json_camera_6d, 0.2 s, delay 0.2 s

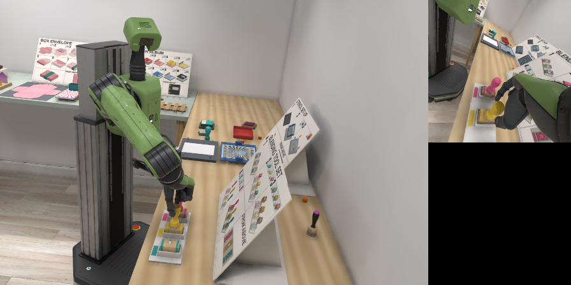R -110 183 1029, -12 91 40, 45 -30 84, 18, tips 6 24 124, 24 69 125, 7 45 70, -11 42 62. Base. Camera 675, 10 -92 -39
{"arm": {"position": [-0.110, 0.183, 1.029], "rotation": [-0.883, -0.279, 0.378, 0.455, -0.304, 0.837], "gripper": 0.018, "thumb": [0.006, 0.024, 0.124], "index": [0.024, 0.069, 0.125], "middle": [0.007, 0.045, 0.070], "ring": [-0.011, 0.042, 0.062]}, "base": [0.000, 0.000, 0.000]}

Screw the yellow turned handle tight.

{"arm": {"position": [-0.111, 0.183, 1.029], "rotation": [-0.882, -0.279, 0.379, 0.455, -0.304, 0.837], "gripper": 0.000, "thumb": [0.007, 0.042, 0.123], "index": [0.025, 0.050, 0.122], "middle": [0.007, 0.045, 0.070], "ring": [-0.011, 0.042, 0.062]}, "base": [0.000, 0.000, 0.000]}
